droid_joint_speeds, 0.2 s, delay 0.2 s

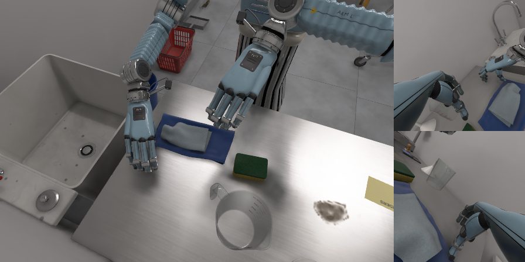R joints 11 30 -9 84 60 -39 -36, 554 -209 387, 13 7 -99, 86 49 15, 80, tips 16 41 127, 25 137 127, 7 138 127, -11 138 123, -27 141 106. L joints 66 42 -76 129 23 -86 87, 445 -23 564, 0 0 -100, -97 25 0, 46, tips 16 -58 128, 25 -121 127, 7 -120 127, -11 -121 122, -28 -124 106. Torso joints 579. Camera 784 48 1011, -48 -22 -85, -39 92 -2

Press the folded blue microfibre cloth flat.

[-0.08, 0.15, 0.23, 0.52, -0.14, -0.40, 0.36, 0.26, 0.000, 0.000, 0.000, 0.000, 0.000, 0.000, 0.000, 0.000, 0.000, 0.000, 0.000, 0.000, 0.000, 0.000, 0.000, 0.00, 0.00, 0.00, 0.01, 0.00, -0.01, 0.00, 0.58, 0.000, 0.000, 0.000, 0.000, 0.000, 0.000, 0.000, 0.000, 0.000, 0.000, 0.000, 0.000, 0.000, 0.000, 0.000, 0.000]
